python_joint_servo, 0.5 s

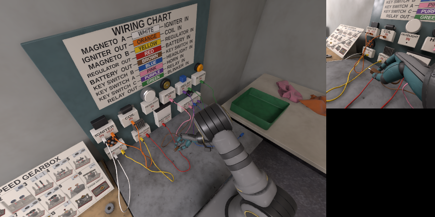R joints -3 48 -38 124 -70 -90 57, 437 -19 122, 17 65 -74, 88 24 41, 1, tips 17 29 104, 13 49 105, 5 38 53. Torso joints 596. Base. Camera 124 252 800, 60 -40 -69, -62 -78 -8
arm.servo_j([-0.057, 0.839, -0.661, 2.169, -1.220, -1.578, 1.000])
arm.gripper.move(0.001)
arm.move_thumb(0.017, 0.029, 0.104)
arm.move_index(0.013, 0.049, 0.105)
arm.move_middle(0.005, 0.038, 0.053)
torso.move(0.596)
base.move(0.000, 0.000, 0.000)

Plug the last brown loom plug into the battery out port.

arm.servo_j([-0.106, 0.688, -0.484, 2.362, -0.506, -1.328, 0.944])
arm.gripper.move(0.000)
arm.move_thumb(0.017, 0.046, 0.097)
arm.move_index(0.016, 0.032, 0.097)
